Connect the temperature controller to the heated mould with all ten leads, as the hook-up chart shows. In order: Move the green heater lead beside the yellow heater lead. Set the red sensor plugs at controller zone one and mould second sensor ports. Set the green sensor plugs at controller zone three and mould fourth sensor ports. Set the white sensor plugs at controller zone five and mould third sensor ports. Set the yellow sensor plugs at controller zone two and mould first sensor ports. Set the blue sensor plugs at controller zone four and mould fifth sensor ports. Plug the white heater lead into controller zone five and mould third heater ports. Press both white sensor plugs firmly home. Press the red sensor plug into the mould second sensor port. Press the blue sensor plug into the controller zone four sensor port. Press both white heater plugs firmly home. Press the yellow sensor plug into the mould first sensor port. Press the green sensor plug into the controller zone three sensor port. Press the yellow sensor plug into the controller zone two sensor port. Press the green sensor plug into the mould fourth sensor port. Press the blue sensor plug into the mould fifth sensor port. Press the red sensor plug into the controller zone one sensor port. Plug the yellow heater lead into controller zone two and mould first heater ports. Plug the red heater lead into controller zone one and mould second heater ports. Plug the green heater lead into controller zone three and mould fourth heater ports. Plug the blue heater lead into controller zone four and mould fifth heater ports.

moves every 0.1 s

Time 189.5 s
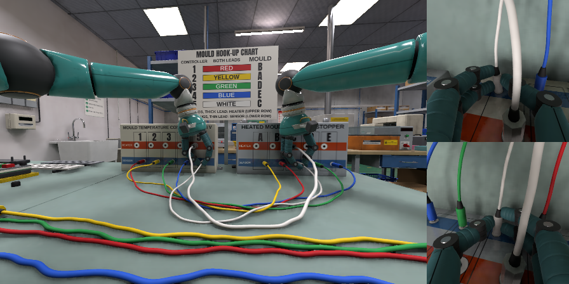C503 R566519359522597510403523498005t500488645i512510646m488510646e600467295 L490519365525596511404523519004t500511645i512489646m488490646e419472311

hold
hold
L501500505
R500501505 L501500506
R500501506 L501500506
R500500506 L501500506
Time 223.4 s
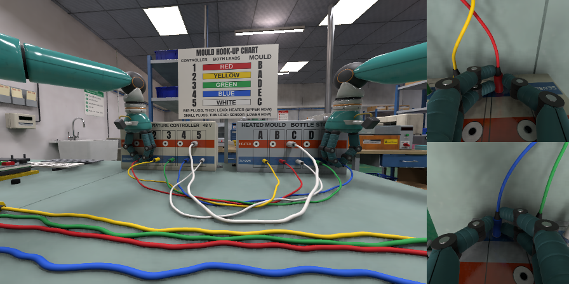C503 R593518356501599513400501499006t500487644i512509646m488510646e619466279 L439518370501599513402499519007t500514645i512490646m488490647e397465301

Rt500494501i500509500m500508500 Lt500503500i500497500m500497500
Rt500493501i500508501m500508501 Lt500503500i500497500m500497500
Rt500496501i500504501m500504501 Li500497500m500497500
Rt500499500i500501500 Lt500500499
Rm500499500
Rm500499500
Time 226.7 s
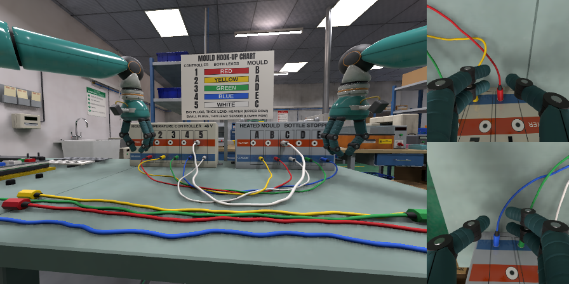C503 R592509352501599512400501499020t500481645i512518646m488518647e621463277 L439509367501599513402499518020t500519645i512482646m488482647e396461299

R500499496500504500500 L498500495500496500500
R499499492500509500500i500501500 L496500491500492500500i500499500
R499498489500511500500 L494500488500489500500
R500499488500511500500 L494500487500488499500
R500500487499512501500 L493500488499488499500
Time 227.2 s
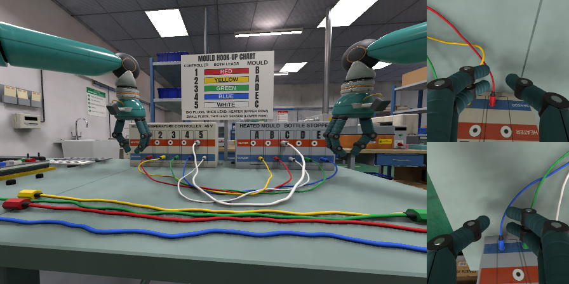C503 R592509349502599513401501511021t500481645i512518646m488518647e623462274 L437509363499599513400499506020t500519645i512482647m488482647e392461296

R499500487499513501500t500499500 L493499488499488500500t500501500m500499500
R499499486500514500500 L492500486500487500500
R499499484500514500500 L492500484500486500500
R499500483499515501500 L492500484499485499500
R500501484499515501500i500501500m500501500 L493499484499485499500i500499500
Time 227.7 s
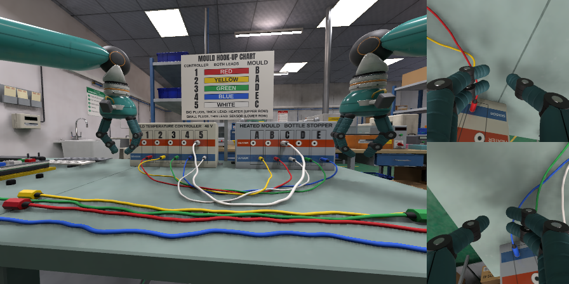C503 R592509340504599511408500539022t500480645i512519646m488518647e626461269 L432508355497599512402500478021t500520645i512481647m488481647e386460291

R500500484500516500500 L493500484499485500500
R499499483500516500500 L492499484499484500500
R498499483499516501500 L491499484500484499500
R498500484499517501500 L490500484500484499500
R499500484499517500500 L490501484499483500500
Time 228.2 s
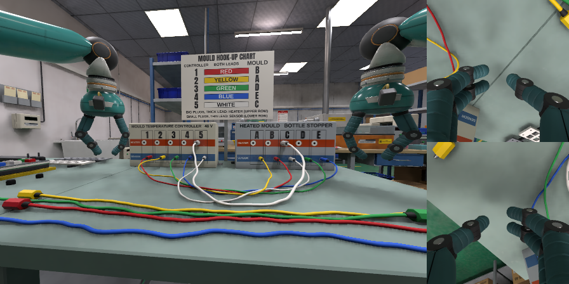C503 R591508331507599509424499565022t500480645i512519646m488519647e629459264 L428508346495599511413501451022t500520645i512481647m488481647e381458285

R500501484500517500500t500499500 L491501483499483500500t500501500m500499500e491494487
R500501484500518501500e504494490 L491501483499483499500e491493487
R499501483499519501500e503493491 L490501483500482499500
R498502483499519501500 L490502483500481500500
R499505482499518500500 L491504481499481500500
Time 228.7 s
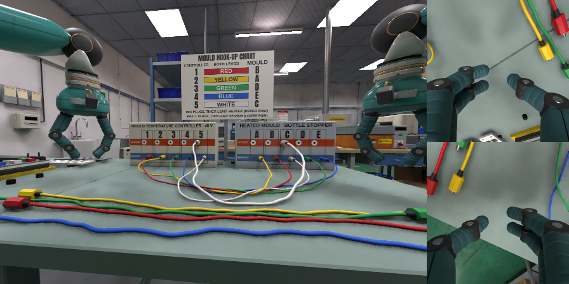C503 R591509322508600505450500587023t500479645i512519646m488519647e631457259 L422509337492599507434500425023t500521645i512481647m488480647e376456278

R500504483500518500500 L492502482499482499500
R500506483500518501500 L492505483499483499500
R499505484500517501500 L492506484499484500500
R500504485499516500500m500501500 L492505485500484500500
R500505486499514500500 L492504486500486500500
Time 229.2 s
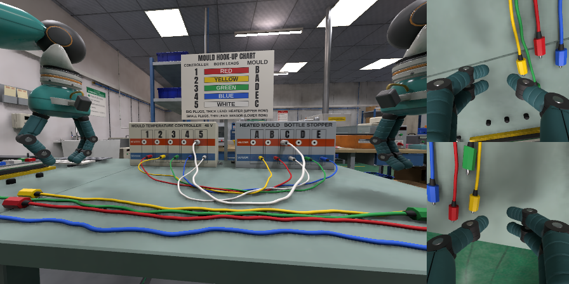C503 R590511313509600502481500598023t500479645i512519646m488519647e633456254 L418511327491600504462501408023t500521645i512481647m488480647e372455271

R499505486500513501500 L492505486499488499500
R499505487500511501500 L493506488499489499500
R499505488499509500500 L494505490500490500500
R499507490499508500500 L495507491500492500500
R498508491500507500500 L495508491500494500500
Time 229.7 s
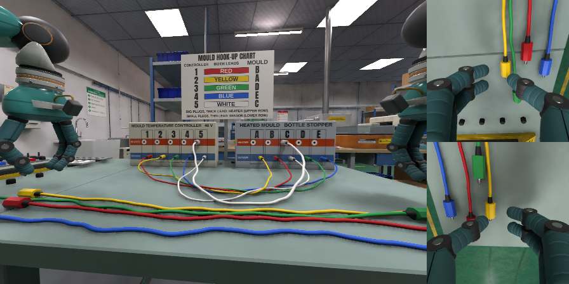C503 R590514306509600500500500600024t500479645i512519646m488520647e634455250 L414514321491600502481500402023t500521645i512481647m488480647e369454265

R499508493500505500500 L496509492500495500500
R500508494500504500500 L496508493500496500500
L498506496
hold
R500500500 L500500500
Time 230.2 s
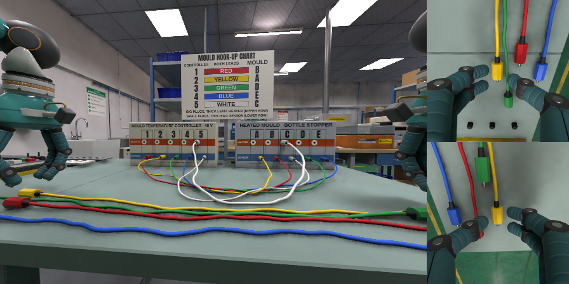C503 R590517304509600500507500600024t500479645i512519646m488520647e634455248 L413517318491600502486500401023t500521645i512481647m488480647e368453262

hold
R500501500 L500500500499500500500
R501506500500497500500 L501505502494500500500e504502512
R501511500500493501500 L502510503489500501500e508505521
R500513500 L502512502492500501500
R500512499499498500500 L501511500
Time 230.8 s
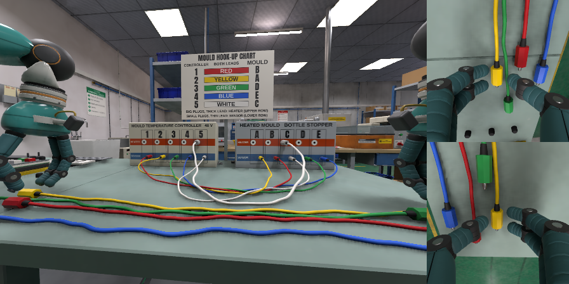C503 R590521303508600500500500600024t500479645i512519646m488520647e635456248 L414521319490599491486490402023t500521645i512481647m488480647e370455268

R499507499 L500508499
R499506500 L500507500
R500505500 L500505500
L500503500
R500501499
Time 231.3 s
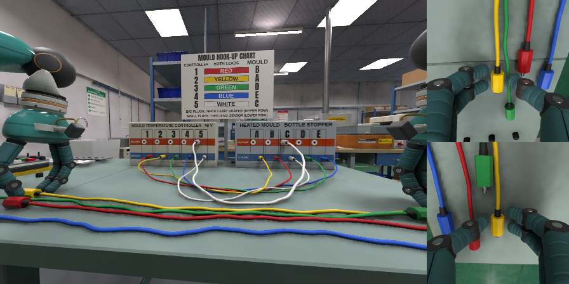C503 R590524303508600499500501600024t500479645i512519646m488520647e635457249 L414524318490599491486490402023t500521645i512481647m488480647e370456268

L500501500
hold
hold
Rt500504500i500496500m500495500 Lt500496500i500504500m500505500
Rt500505500 Li500505500
Rt500505500i500495500m500494500 Lt500496500m500505500
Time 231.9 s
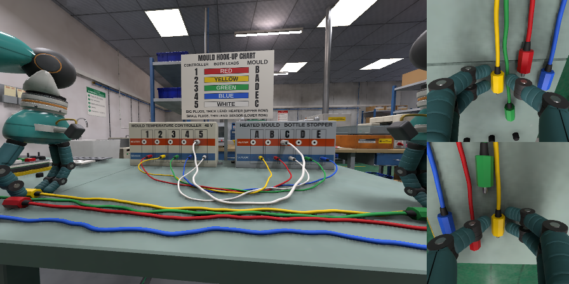C503 R590524303508600499500501600017t500483645i512516646m488516647e635457249 L414524319490599491486490401016t500518645i512484646m488484647e370456268

Rt500505500i500495500m500494500 Lt500496500i500505500m500505500
Rt500505500i500495500m500494500 Lt500496500i500505500m500505500
Rt500499500i500495500m500499499 Lt500501500i500505500m500501500
Rt500502499i500499500m500497499 Lt500496499i500503499m500504499
Rt500508497i500496498m500492497 Lt500489496i500508497m500510497
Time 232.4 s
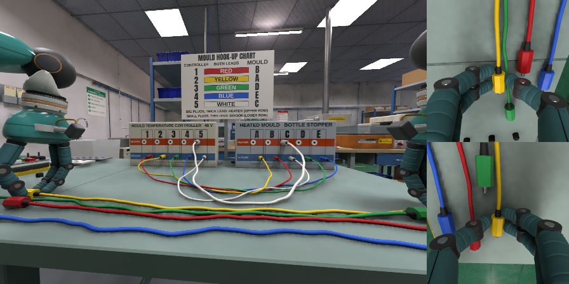C503 R590524303508600499500501600013t500483646i512512647m488514647e635456249 L414524319490599491486490401012t500517646i512488647m488487647e370456268

Rt500516494i500492497m500488496 Lt500483493i500511495m500513495
Rt500517493i500490496m500487495
Ri500489496m500487495 Li500511496m500513495
Rt500516493m500486495 Lt500485494
Ri500489495m500486494 Lt500484493i500511495
Lm500513494
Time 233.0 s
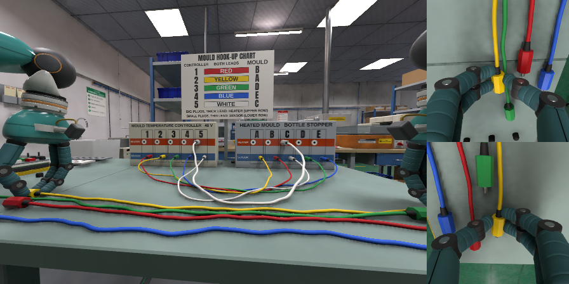C503 R590524303509600499500501600010t500486645i512512646m488514647e635456249 L414524319490599491486490401009t500515645i512489646m488488647e370456269

Rt500517492i500488495m500485494
L500499500t500483493i500511495m500514494
R500496501 L500496500t500483492i500512495
R501492501 L499492501
R501490502 L499489502
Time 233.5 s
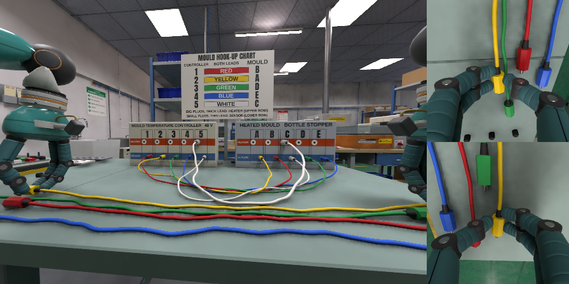C503 R590522303508600499500501600010t500486645i512512646m488514647e635456249 L414522319490599491486490401009t500514645i512489646m488488647e370455268

R501488503 L500488503
R500486504 L500486504
R500486504 L500486504
R500491503 L500491503
L500497501
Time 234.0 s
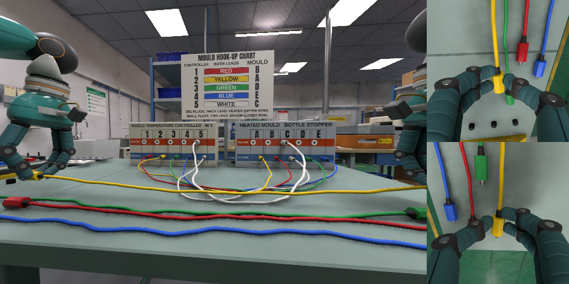C503 R590516305508600499500501600010t500486645i512512646m488514647e634455249 L414516320490599491486490401009t500514645i512489646m488488647e371454269

hold
hold
hold
hold
hold
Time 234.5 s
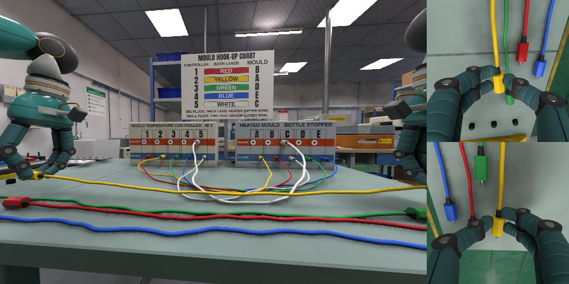C503 R590516305508600499500501600010t500486645i512512646m488514647e634455249 L414516320490599491486490401009t500514645i512489646m488488647e371454269

hold
R498491508500496500500 L502493508500504500500
R495481516500492500500e495498514 L504486517500508500500
R492477521500490500500 L506482521500510500500
R491477522500490500500 L506481522500511500500
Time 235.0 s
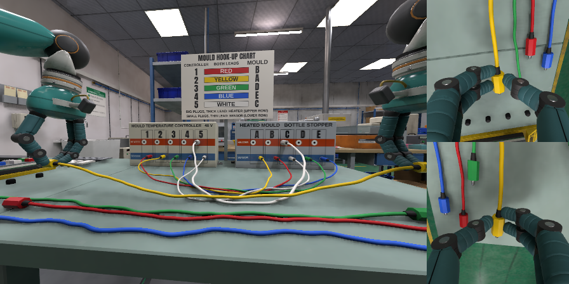C503 R587509312508600500488501599010t500486645i512512646m488514647e632455254 L415510327489599492475490404009t500514645i512489646m488488647e373455273

R489477522500489500500 L506479522501511499500
R488476523500488500500 L507479522501512499500
R488476523500488500500 L508480521500513500500
R488478523500488499500 L509483520500513500500
R487482522501487499500 L509485519501513499500
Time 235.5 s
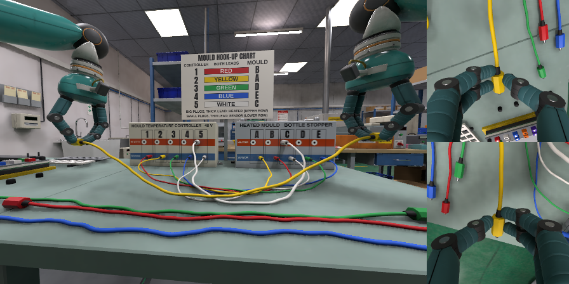C503 R581496324508600502467501594010t500486645i512512646m488514647e626455268 L420500339489599495453491412009t500514645i512489646m488488647e380454283

R485487522501487500500 L508488518501514499500
R484492521500486500500 L508491517501514500500
R483497519500486500500 L509495517501514500500
R481498518500485500500 L510498517501515499500
R479498517500485500500e484494516 L511499515501516499500
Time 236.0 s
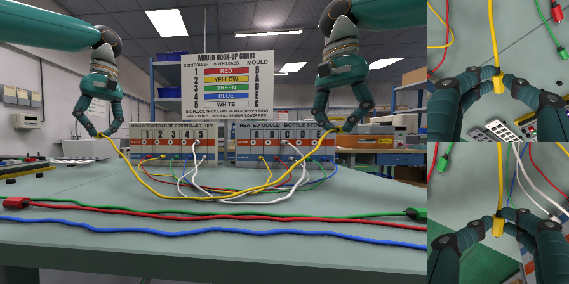C503 R573493334507600504445501584010t500486645i512512646m488514647e617456279 L424496347490599499433492426008t500514645i512489646m488488647e386455290

R478497517501485500500e483490515 L511499514501516499500
R477496517501485500500e482492515 L511500514501516499500
R477499515500484500500 L511501514501516499500
R476499515500484500500 L512499515501516499500
R476499515501484500500 L513498514501516499500
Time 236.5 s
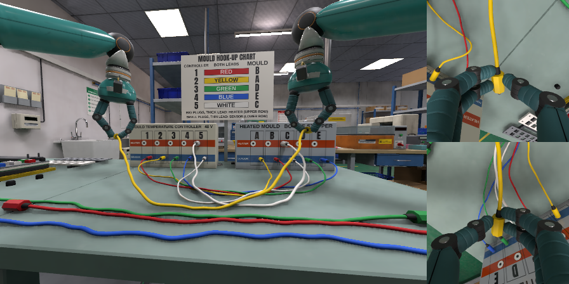C503 R559493344506600506421501562010t500486645i512512646m488514647e607454288 L431497356492600503412495452008t500514645i512489646m488488647e392456295

R477499515501484500500 L513498513501516499500
R478500515500484500500 L512499512501516500500
R479501516500484500500 L512499512501516500500
R479501516500484500500 L512499512501516499500
R479501516500485500500 L511500511501516499500
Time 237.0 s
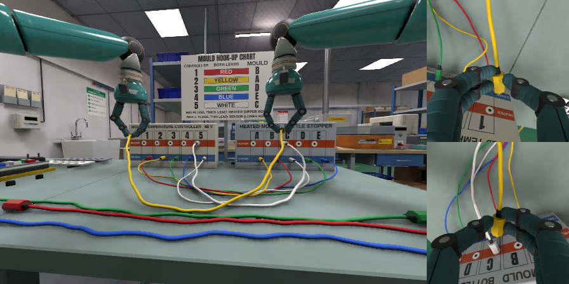C503 R547493352504600507407501536010t500486645i512512646m488514647e596455295 L437496363495600507402496480008t500514645i512489646m488488647e398457299

R481502515500484500500 L511501511501517499500
R483504515501483500500 L511501513501517499500
R483508516501483500500 L512504514501518499500
R483512516500483500500 L511508514501518499500
R485514515500484500500 L510510513501516499500
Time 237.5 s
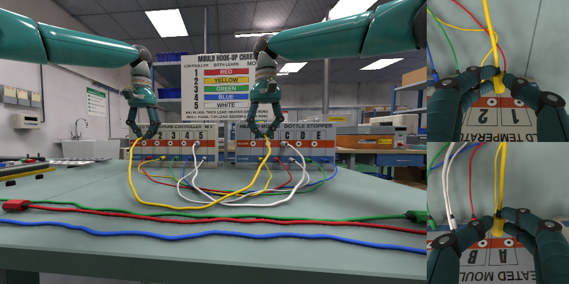C503 R538497361502600508400501505010t500486645i512512646m488514647e585457301 L443499370500600509401498513008t500514645i512489646m488488647e404458303

R488515513500487500500 L508509511501513499500
R493512511501492500500 L505508510501508500500
R497508509 L502506509
R499505508 L501505508500501500500
R500505508 L501504507
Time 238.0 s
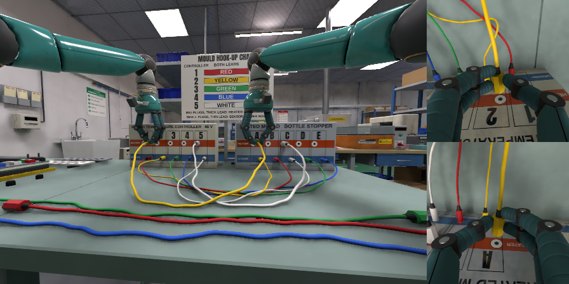C503 R535502366501600509400501495010t500486645i512512646m488514647e579460303 L445502375501600509403499523008t500514645i512489646m488488647e408460306

R500504507 L501504507
R500503505500500500500 L500503506
R500501504 L500503505
R500501503 L501502504
R500501502
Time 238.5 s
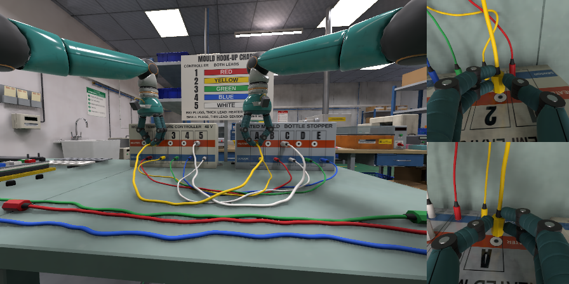C503 R535504369501600509400501495010t500486645i512512646m488514647e577460303 L446504378501600509403499523008t500514645i512489646m488488647e411461307

hold
hold
hold
R500500501 L499499501
R500500503499501500500 L499499502
R500499504 L500500503
